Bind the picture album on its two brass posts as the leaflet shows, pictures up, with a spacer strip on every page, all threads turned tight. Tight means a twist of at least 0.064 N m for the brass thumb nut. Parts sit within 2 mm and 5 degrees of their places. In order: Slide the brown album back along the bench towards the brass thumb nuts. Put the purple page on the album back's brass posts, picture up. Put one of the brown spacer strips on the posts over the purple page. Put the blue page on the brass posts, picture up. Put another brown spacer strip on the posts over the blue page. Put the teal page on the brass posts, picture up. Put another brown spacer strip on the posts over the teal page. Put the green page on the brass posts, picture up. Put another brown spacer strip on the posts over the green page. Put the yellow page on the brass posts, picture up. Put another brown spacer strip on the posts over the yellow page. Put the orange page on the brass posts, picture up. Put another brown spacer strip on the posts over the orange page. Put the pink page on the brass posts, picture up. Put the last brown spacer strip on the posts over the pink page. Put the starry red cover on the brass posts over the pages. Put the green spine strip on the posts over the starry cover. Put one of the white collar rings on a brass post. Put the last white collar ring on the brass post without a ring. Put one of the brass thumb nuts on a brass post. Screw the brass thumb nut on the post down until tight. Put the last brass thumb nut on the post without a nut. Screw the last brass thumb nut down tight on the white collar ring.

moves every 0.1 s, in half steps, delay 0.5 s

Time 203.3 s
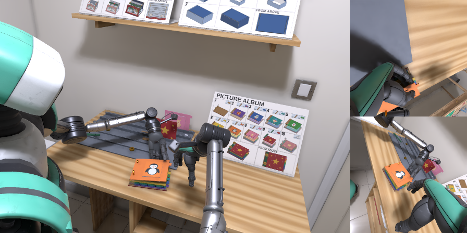C527 R516627404500600500460500592086t515496624i524597626m506597625r490541566l479539560e516606306 L500654451524509403482402487011t515466624i524440626m506441625r490460566l478461559e407629457

L503482527515500506500
L502470538512508502500
L497468542518518496500t500495500i500506500m500506500
L492478542530530492500m500501500
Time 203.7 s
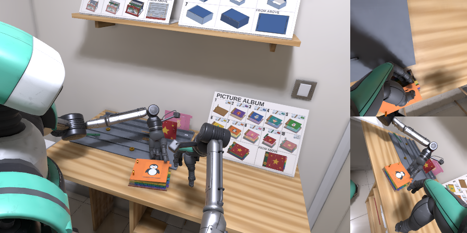C527 R516627404500600500460500592086t516496624i524597626m506597625r490541566l479539560e516606306 L501655451525529408494405468011t515466624i524440626m506441625r490460566l478461559e407626459

L490490542539540488500t500495500i500506500
L488498541545544486500t500496500i500505500
L486502540546546487500t500496500
L484502541546546487500t500499500m500502500
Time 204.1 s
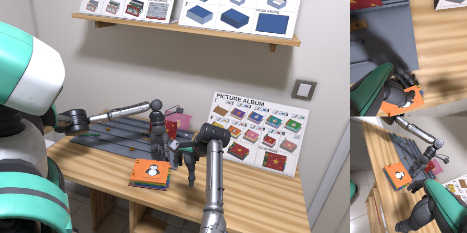C527 R516627404500600500460500592086t516496624i524597626m506597625r490541566l479539560e516606306 L501652457522542412499410456011t515466624i524440626m506440626r490460566l478461559e410622461

L484502541546546487500t501495498i499504498m500505498r500500499l501500499
L485504540547546485500t501489496i498507497m499508497r500500497l501499498
L485506540547546485500t502483493i498508496m499509496l501500497
L482506540546546487500t502485494r500500497l501500497
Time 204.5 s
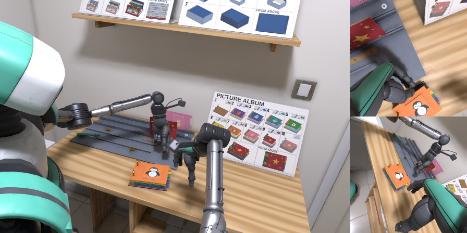C527 R516627404500600500460500592086t516496624i524597626m506597625r490541566l479539560e516606306 L499650466504564423477425437001t515461624i524447626m506441626r490460566l478461559e410617464

L480506539546546487500m500505498r500500497
L480506539546546487500r500500497l500500498
L480508539546546487500r500500497l500500498
L480508539546548487500r499500497l500500498
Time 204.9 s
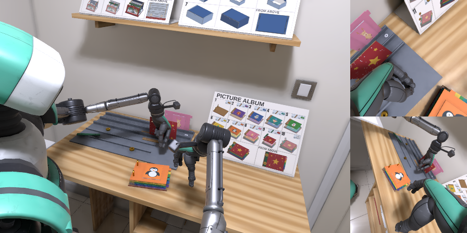C527 R516627404500600500460500592086t516496624i524597626m506597625r490541566l479539560e516606306 L495652476490587451447453429000t515457623i524450625m506446624r490460565l479461558e404614467

L478508538546548484500r499499497l500499498
L477510540546546484500l500499498
L477510540545544486500
L477510540544544488500r500499499l500499499
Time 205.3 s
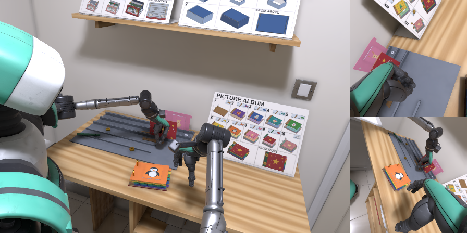C527 R516627404500600500460500592086t515496624i524597626m506597625r490541566l479539560e516606306 L491654486488599488421483441000t514455623i524451625m506448624r491460561l479461555e393610468

L481508533538538489500r500499499
L486506524526528491500r500499499l500499499
L490504513515516494500r500498499
L497502505
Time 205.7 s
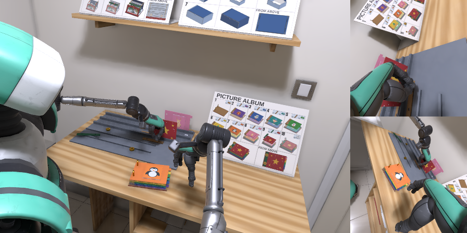C527 R516627404500600500460500592086t515496624i524597626m506597625r490541566l479539560e516606306 L487656496501597525405508471000t514455623i524451625m506448624r490459557l479460552e380602469

L500500500
hold
hold
L498508499
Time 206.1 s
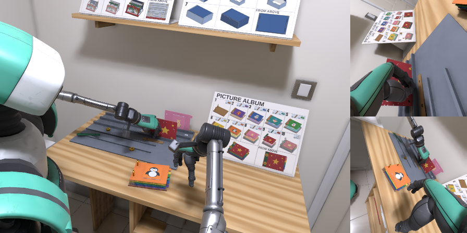C527 R516627404500600500460500592086t515496624i524597626m506597625r490541566l479539560e516606306 L484657504518586548402520502000t514455623i524451625m506448624r490458556l478459551e373594469

L497516501500498500500
L496526502
L496528502499498502500
L496522502
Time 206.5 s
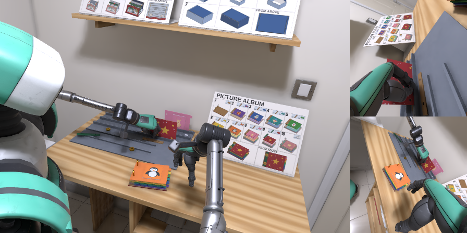C527 R516627404500600500460500592086t516496624i524597626m506597625r490541566l479539560e516606306 L484657504520585549402521505000t514455623i524451625m506448624r490457556l478458551e372593469

L497512501
hold
hold
hold
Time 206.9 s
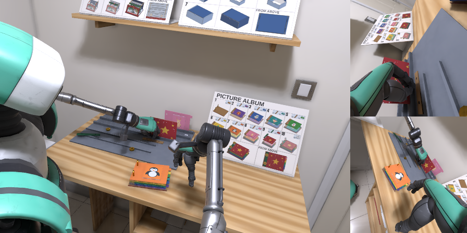C527 R516627404500600500460500592086t516496624i524597626m506597625r490541566l479539560e516606306 L483662505520585549402521504000t514455623i524451625m506448624r490457556l478458551e372595469

hold
L506502494
L511502488
L528502479501502498500
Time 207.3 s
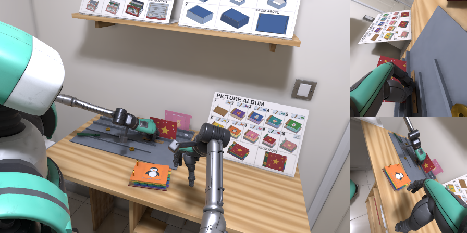C527 R516627404500600500460500592086t515496624i524597626m506597625r490541566l479539560e516606306 L483664505519585549402520503000t514455623i524451625m506448624r490457556l478458551e373596468

L544500472
L555500472
L562500475
L562500475e548542497
L555500472e544534495
L540500463
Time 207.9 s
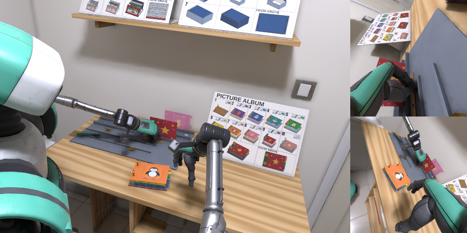C527 R516627404500600500460500592086t515496624i524597626m506597625r490541566l479539560e516606306 L485664503520585549402521504000t514455623i524451625m506448624r490457556l478458551e374599468

L522500453
L510500450
L503498458
L500488475
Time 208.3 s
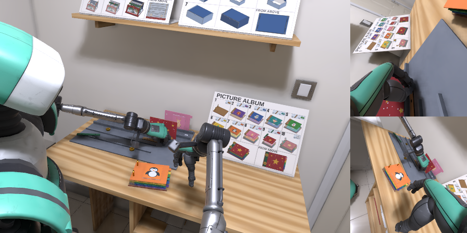C527 R516627404500600500460500592086t516496624i524597626m506597625r490541566l479539560e516606306 L498664497520585549402521504000t514455623i524451625m506448624r490457556l478458551e383609467

L500476488
L499472497
L500478500
L500486500
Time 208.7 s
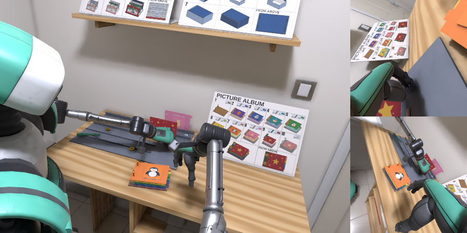C527 R516627404500600500460500592086t516496624i524597626m506597625r490541566l479539560e516606306 L504664488520585549402521504000t514455623i524451625m506448624r490457556l478458551e387614466

hold
hold
hold
L488498514501508503500
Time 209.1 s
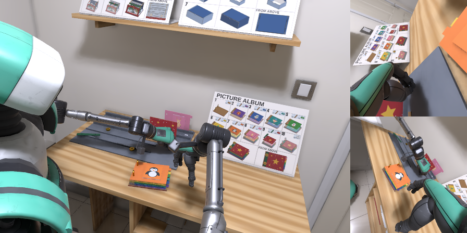C527 R516627404500600500460500592086t515496624i524597626m506597625r490541566l479539560e516606306 L504660484520585549402521504000t514455623i524451625m506448624r490457556l478458551e386614466

L475498527504518505500
L459498544506530506500
L447498557508538509500
L447494562508538509500
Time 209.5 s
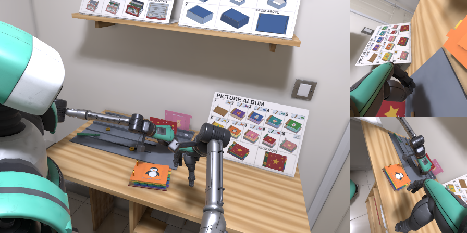C527 R516627404500600500460500592086t516496624i524597626m506597625r490541566l479539560e516606306 L504658484520585549402521504000t514455623i524451625m506448624r490457556l478458551e386613466

L452494556508532507500
L458494550506528506500
L461494545506528506500
L468496537506526506500
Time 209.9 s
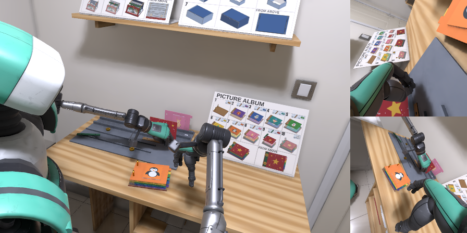C527 R516627404500600500460500592086t516496624i524597626m506597625r490541566l479539560e516606306 L498658491525584549404517520000t514455623i524451625m506448624r490457556l478458551e382606468

L474498529504520505500
L487498515
L495498504500504500500
hold
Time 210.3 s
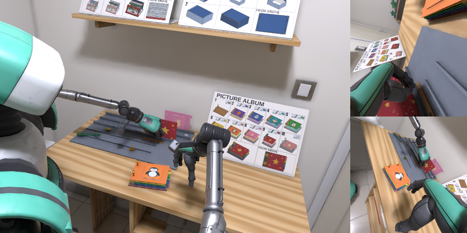C527 R516627404500600500460500592086t516496624i524597626m506597625r490541566l479539560e516606306 L488657502532582547410510543000t514455623i524451625m506448624r490457556l478458551e376594470

hold
L498510499
L498520499
L497528501
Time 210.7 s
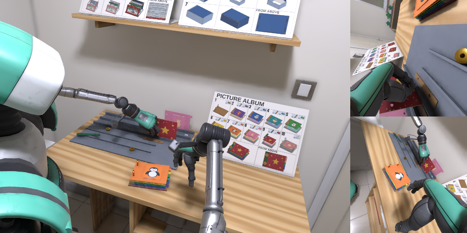C527 R516627404500600500460500592086t516496624i524597626m506597625r490541566l479539560e516606306 L484657508535582546416507553000t514455623i524451625m506448624r490457556l478458551e374593470

L497530501
L497522501
L498512499
hold
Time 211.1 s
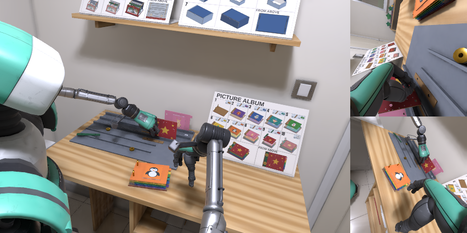C527 R516627404500600500460500592086t515496624i524597626m506597625r490541566l479539560e516606306 L484658507536582545416507554000t514455623i524451625m506448624r490457556l478458551e374593470

hold
hold
L503506495
L507506488
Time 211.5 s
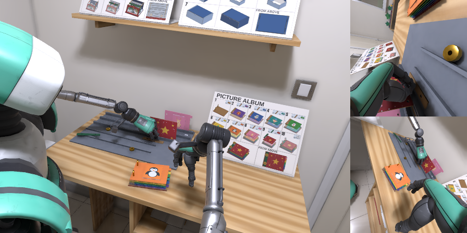C527 R516627404500600500460500592086t515496624i524597626m506597625r490541566l479539560e516606306 L483663508536581545416507554000t514455623i524451625m506448624r490457556l478458551e375595469

L518506480
L526504478
L527504481i498505498
L521504487
L514504492
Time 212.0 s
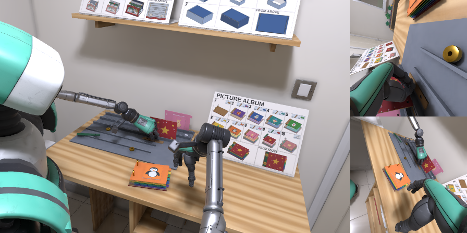C527 R516627404500600500460500592086t516496624i524597626m506597625r490541566l479539560e516606306 L484663507536581546416507553000t514455623i524452624m506448624r490457556l478458551e375595469

hold
hold
hold
L509504496
